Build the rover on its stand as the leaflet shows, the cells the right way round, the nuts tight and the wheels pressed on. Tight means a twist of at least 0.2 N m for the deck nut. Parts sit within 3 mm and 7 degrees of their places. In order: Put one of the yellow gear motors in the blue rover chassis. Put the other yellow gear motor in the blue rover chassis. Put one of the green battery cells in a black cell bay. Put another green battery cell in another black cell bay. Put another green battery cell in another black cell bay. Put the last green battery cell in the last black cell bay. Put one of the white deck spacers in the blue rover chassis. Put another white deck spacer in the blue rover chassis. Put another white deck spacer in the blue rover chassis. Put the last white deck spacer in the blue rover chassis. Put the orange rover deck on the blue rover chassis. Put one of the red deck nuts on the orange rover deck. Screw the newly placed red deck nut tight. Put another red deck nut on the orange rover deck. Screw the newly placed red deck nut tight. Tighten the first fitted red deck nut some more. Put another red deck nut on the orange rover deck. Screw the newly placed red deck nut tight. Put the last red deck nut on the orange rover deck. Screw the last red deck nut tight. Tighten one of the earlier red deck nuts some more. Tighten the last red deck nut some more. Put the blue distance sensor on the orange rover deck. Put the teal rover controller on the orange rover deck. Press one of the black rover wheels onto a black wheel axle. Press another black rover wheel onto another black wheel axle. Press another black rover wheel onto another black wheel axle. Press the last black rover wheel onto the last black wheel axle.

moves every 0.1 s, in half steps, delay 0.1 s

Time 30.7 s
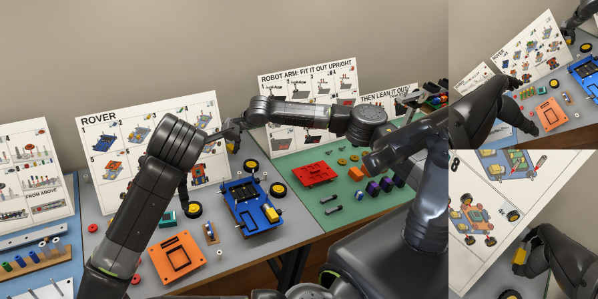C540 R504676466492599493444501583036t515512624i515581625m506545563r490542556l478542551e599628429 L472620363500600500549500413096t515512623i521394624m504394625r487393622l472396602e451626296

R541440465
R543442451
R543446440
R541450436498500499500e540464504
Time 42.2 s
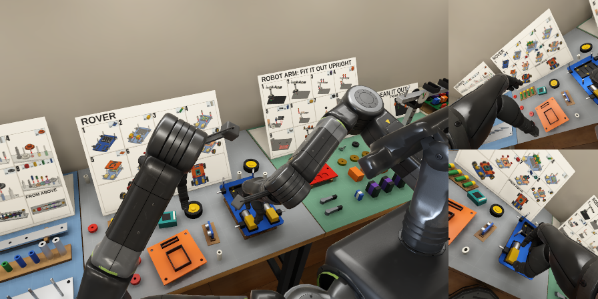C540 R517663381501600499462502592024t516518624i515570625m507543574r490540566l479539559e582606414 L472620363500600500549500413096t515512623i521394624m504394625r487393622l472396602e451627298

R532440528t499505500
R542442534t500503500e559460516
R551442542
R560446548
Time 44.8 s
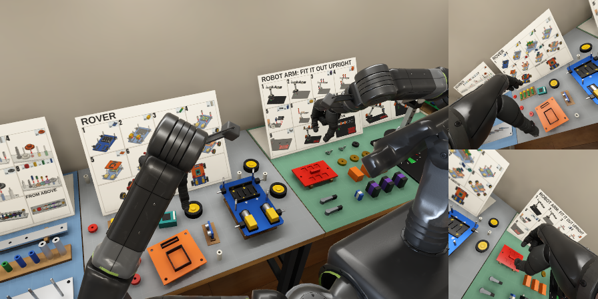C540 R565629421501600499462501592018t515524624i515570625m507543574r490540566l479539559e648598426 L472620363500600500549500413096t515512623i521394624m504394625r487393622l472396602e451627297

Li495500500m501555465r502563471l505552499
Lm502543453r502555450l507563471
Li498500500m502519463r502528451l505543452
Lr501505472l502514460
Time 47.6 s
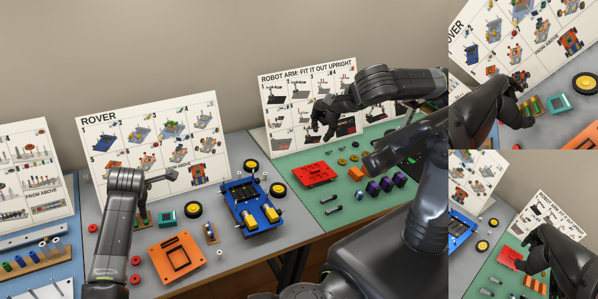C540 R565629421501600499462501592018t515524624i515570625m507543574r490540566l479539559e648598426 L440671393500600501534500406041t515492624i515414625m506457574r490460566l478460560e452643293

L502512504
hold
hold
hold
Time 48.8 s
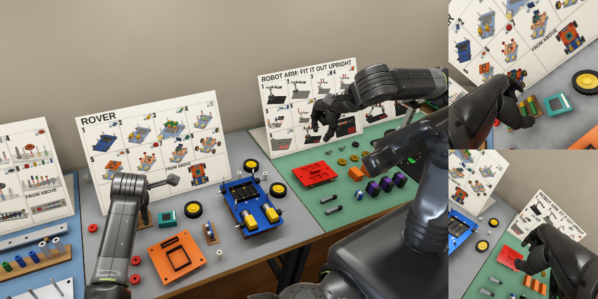C540 R565629421501600499462501592018t515524624i515570625m507543574r490540566l479539559e648598426 L441675394500600501535501406041t515492624i515414625m506457574r490460566l478460560e452644294

L503500499
L501506498
L501514498499500502500
L501520498
L503524499
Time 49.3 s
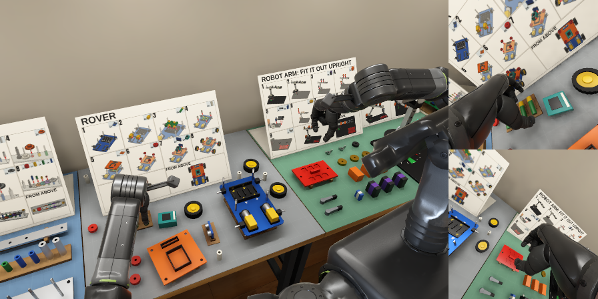C540 R565629421501600499462501592018t515524624i515570625m507543574r490540566l479539559e648598426 L440677394499600500535501406041t515492624i515414625m506457574r490460566l478460560e452645293

L503524499
L503520499
L502514497
L502510497
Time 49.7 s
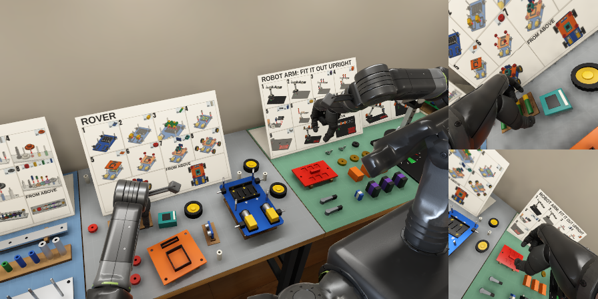C540 R565629421501600499462502592018t515524624i515570625m507543574r490540566l479539559e648598426 L440682394499600500535500406041t515492624i515414625m506457574r490460566l478460560e452646293

hold
L503500499
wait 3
Lt500494500i500506500
hold
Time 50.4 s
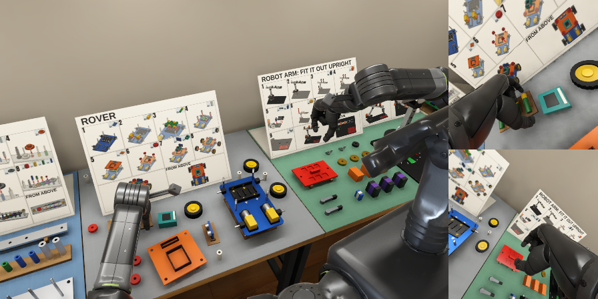C540 R565629421501600499462501592018t515524624i515570625m507543574r490540566l479539559e648598426 L440684394499600500535500406041t515492624i515414625m506457574r490460566l478460560e452646292

hold
Lt500496500i500505500
Li500505500
Lt500497500i500505500
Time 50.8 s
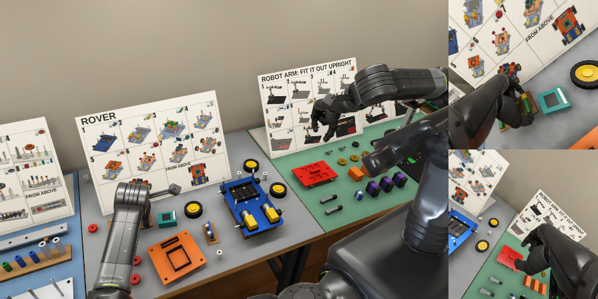C540 R565629421501600499462501592018t515524624i515570625m507543574r490540566l479539559e648598426 L440684394499600500535500406032t515486624i515420625m506457574r490460566l478460560e452646292

Lt500501500i500501500
Lt501495500i501505500m500500499r500500499l501500499
Lt500491499i501509499m500500497r500500497l501500497
Lt500490499
Lt500488498i501511498m500500497r500500497
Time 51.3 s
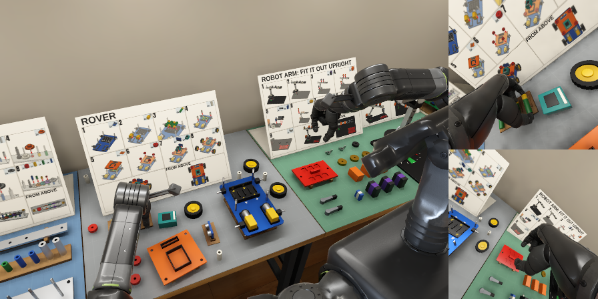C540 R565629421501600499462501592018t515524624i515570625m507543574r490540566l479539559e648598426 L440684394499600500535500406030t515485625i515424625m506457573r490460565l479460558e452646292

Lm500500497r500500497l501500498
Lm500500497l501500498
Lt501490499i501510499m500500497r500500497l500500498
Lm500500497r500500497l500500498
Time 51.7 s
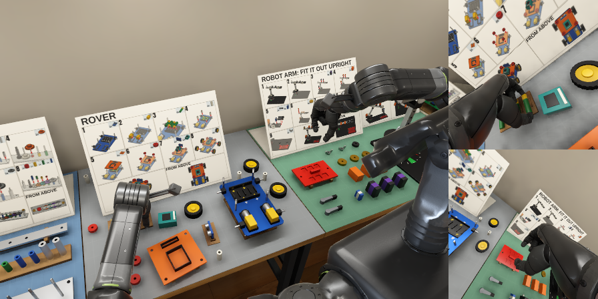C540 R565629421501600499462501592018t515524624i515570625m507543574r490540566l479539559e648598426 L440683394499600500535501406028t515484624i515424625m506457569r490460561l479460555e452646292

hold
L502496501t501489499m500500497r500499497l500499498
L502492501
L500482500
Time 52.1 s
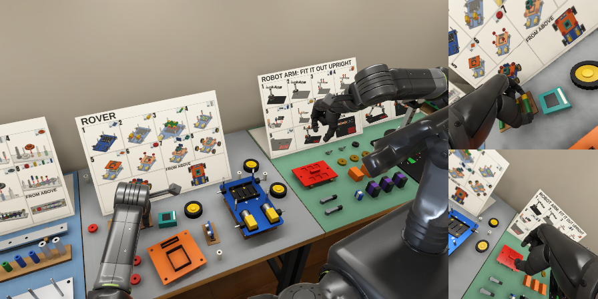C540 R565629421501600499462501592018t515524624i515570625m507543574r490540566l479539559e648598426 L440683394499600500535501406028t515484624i515424625m506456566r490460559l479460553e452646292

L500474500m500499498r500499499l500499499
L509462501
L522454500
L534446498m500499499r500499499l500499499
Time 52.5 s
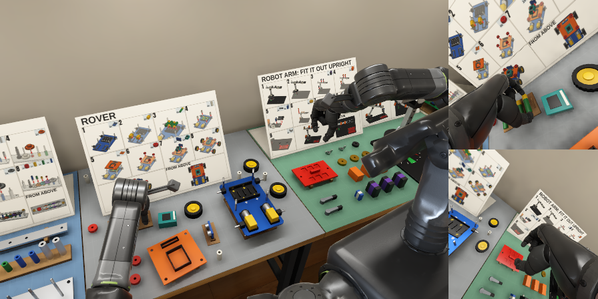C540 R565629421501600499462502592018t515524624i515570625m507543574r490540566l479539559e648598426 L440680394499600500535500406028t515483624i515424625m506456563r490459557l478459552e452645293

L545442496
L556440498
L563440502r499499500
L569450506500498500500
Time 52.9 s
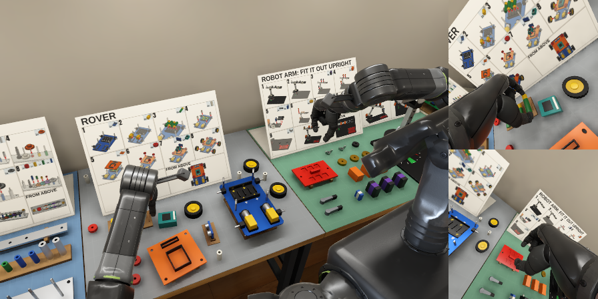C540 R565629421501600499462501592018t515524624i515570625m507543574r490540566l479539559e648598426 L448669393499600500535501406029t515483624i515424625m506455562r490458556l478458551e452643295

L577460509
L586468510498498499500e499490542
L590472512500498500500
L590476512500496500500
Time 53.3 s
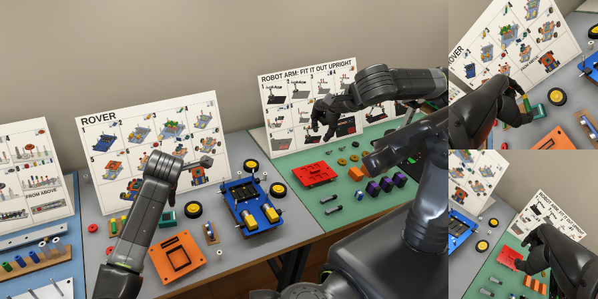C540 R565629421501600499462502592018t515524624i515570625m507543574r490540566l479539559e648598426 L463661395499600500536501407029t515483624i515424625m506455562r490457556l478458551e451642301

L590480512
L590480515
L594482517500498500500
L592484519
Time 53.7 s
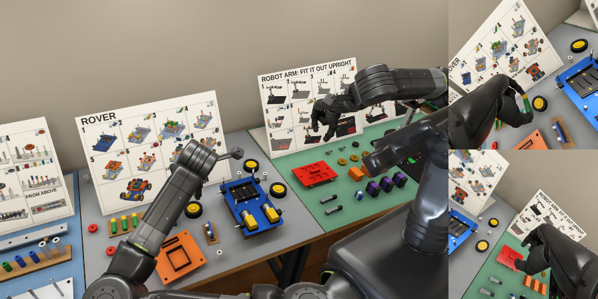C540 R565629421501600499462502592018t515524624i515570625m507543574r490540566l479539559e648598426 L480657398499600501537501407029t515483624i515424625m506455562r490457556l478458551e452641312

L591490520e520490579
L586500524
L580510530
L565516528
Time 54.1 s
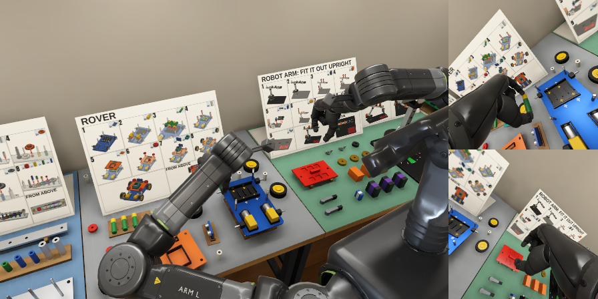C540 R565629422501600499462502592018t515524624i515570625m507543574r490540566l479539559e648598426 L497655402499600501538501408029t515483624i515424625m506455562r490457556l478458551e456639327

L550522522
L529528511
L512532503
L503534499
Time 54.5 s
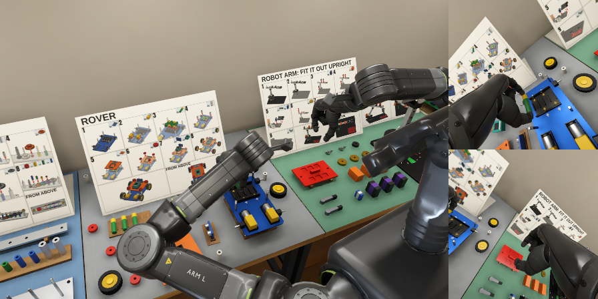C540 R566629422501600499462502592018t515524624i515570625m507543574r490540566l479539559e648598426 L508660407499600500538501408029t515483624i515424625m506455562r490457556l478458551e461641337

L500532500
L501528498
L498516499
L499508497
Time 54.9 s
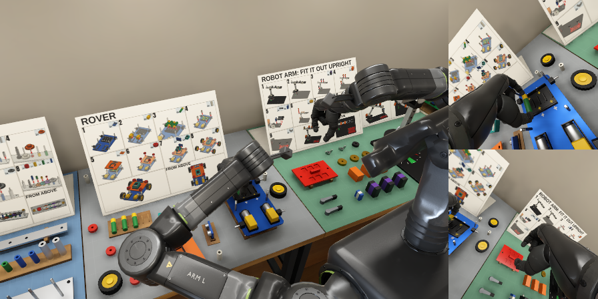C540 R566629422501600499462501592018t515524624i515570625m507543574r490540566l479539559e648598426 L508667407499600501538501408029t515483624i515424625m506455562r490457556l478458551e461645336

hold
L501498498
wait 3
L500498500
L500500500502500501500
L500502500
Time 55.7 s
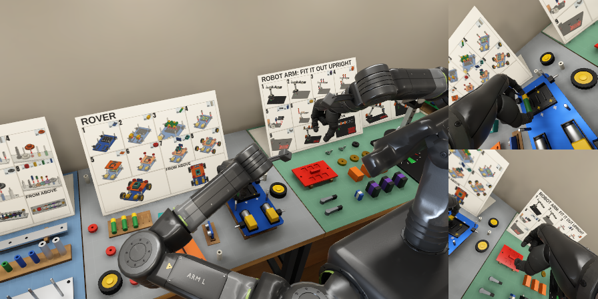C540 R566629422501600499462502592018t515524624i515570625m507543574r490540566l479539559e648598426 L508668407499600501538501408029t515483624i515424625m506455562r490457556l478458551e460646335

L500502500502500501500
L498504499502500501500
hold
hold
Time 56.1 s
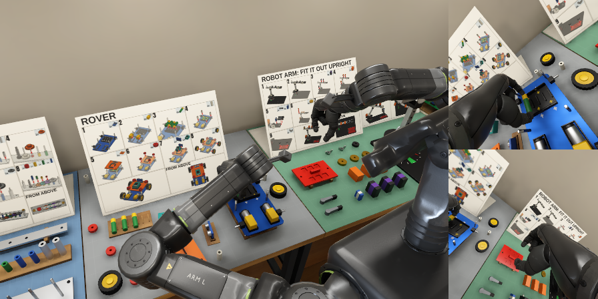C540 R566629422501600499462502592018t515524624i515570625m507543574r490540566l479539559e648598426 L508669407499600502538502408029t515483624i515424625m506455562r490457556l478458551e460647335

L500498500
hold
hold
hold
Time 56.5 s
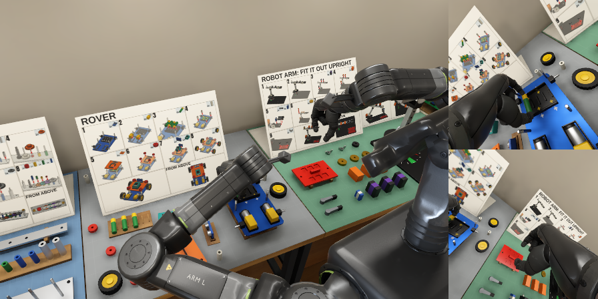C540 R566629422501600499462501592018t515524624i515570625m507543574r490540566l479539559e648598426 L507669408498600502538502408029t515483624i515424625m506455562r490457556l478458551e460647335

hold
L502498497
Lt501495499i501505499
Lt500501500i500501500
Li500499500
Lt500501500i500498500
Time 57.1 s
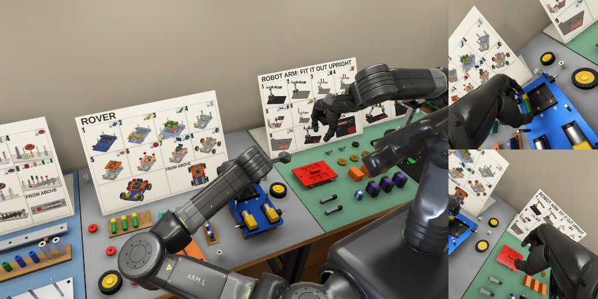C540 R566629422501600499462501592018t515524624i515570625m507543574r490540566l479539559e648598426 L508669407498600502538502408030t515484624i515423625m506455562r490457556l478458551e460647335

Lt500502500i500498500
Lt500503500i500497500
Lt500506500i500494500m500501504r500501502l501502502
Lm500502507r500502506l500501502
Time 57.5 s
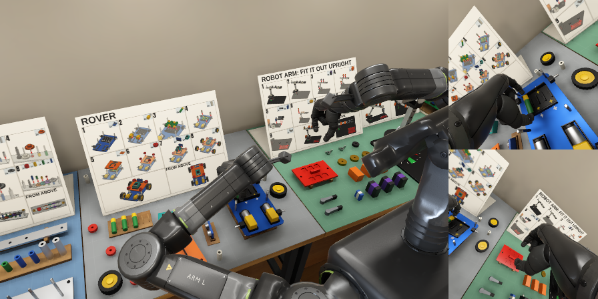C540 R566629422501600499462502592018t515524624i515570625m507543574r490540566l479539559e648598426 L508669407498600502538502408033t515486624i515421625m506455562r490457556l478458551e460647335

Lt500503500m500501508l500501504
Lm500501507r500501503l500501503
Lm500500505r500500502l501502505
Lr500500502
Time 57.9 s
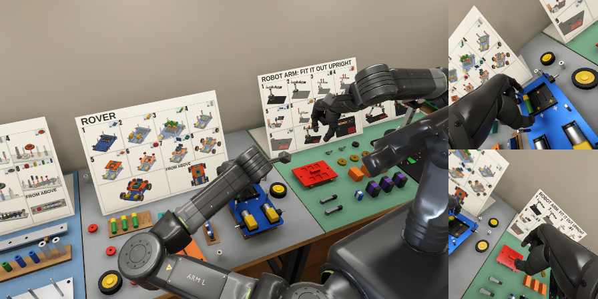C540 R566629422501600499462502592018t515524624i515570625m507543574r490540566l479539559e648598426 L508669407498600502538502408039t515491624i515416625m506457572r490460562l478460555e460647335

Ll501501504
Lm500500501r500500502
Lr500500502
hold
Lr500500501
L499500497r500500501
hold
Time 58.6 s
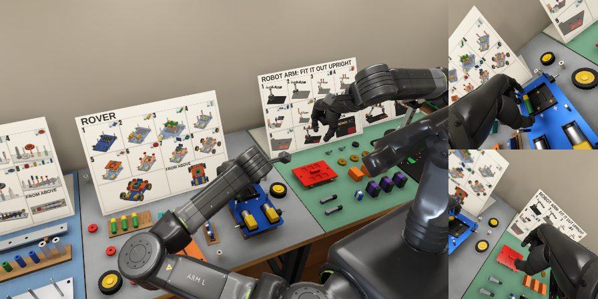C540 R566629422501600499462502592018t515524624i515570625m507543574r490540566l479539559e648598426 L508669407498600502538502408039t515491624i515416625m506457574r490460565l479461560e460647335

hold
hold
L501492498
L501488498498500499500
L501484498
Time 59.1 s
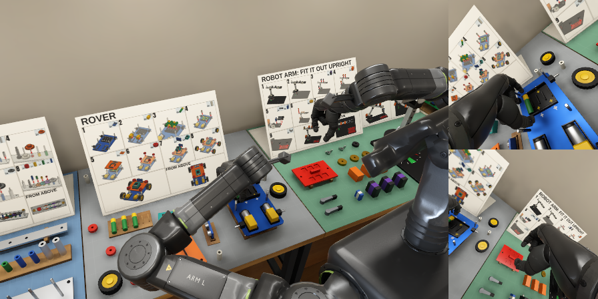C540 R566629422501600499462502592018t515524624i515570625m507543574r490540566l479539559e648598426 L507669407498600502538502408039t515491624i515416625m506457574r490460566l479461560e460647334

L500486500499500497500e499488502
hold
hold
L500498496
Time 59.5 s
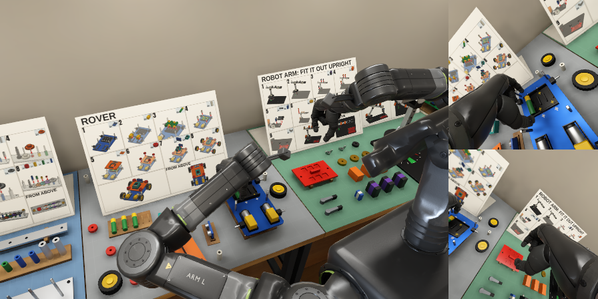C540 R566629422501600499462502592018t515524624i515570625m507543574r490540566l479539559e648598426 L507667408500600501538501408039t515491624i515416625m506457574r490460566l479461560e460645335

hold
hold
hold
Lt500498500i500503500
Lt500492500i500508500
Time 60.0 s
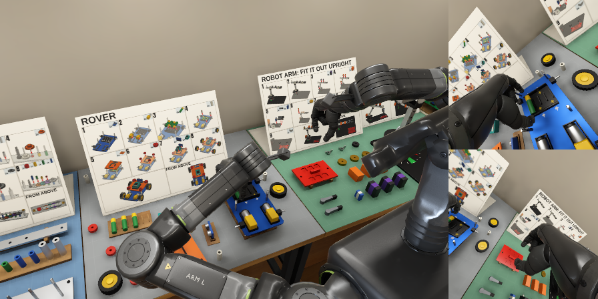C540 R566629422501600499462501592018t515524624i515570625m507543574r490540566l479539559e648598426 L507667407500600501538501408039t515491624i515416625m506457574r490460566l479461560e460645334

Lt500489500i500512500
Lt500489500i500512500
Lt500490500i500512500
Lt500491500i500505500
